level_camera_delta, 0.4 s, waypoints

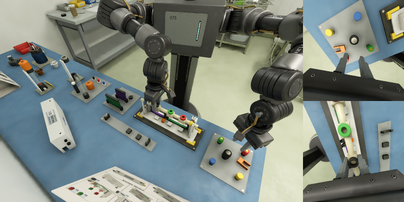R 1 515 446, -1 100 0, -56 0 -83, 26. L 321 536 261, 0 100 0, -28 0 96, 33. Base. Camera 623, -3 73 68, 100 4 0

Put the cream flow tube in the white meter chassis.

R501550500500500499490 L510501484499557500495 B500500500
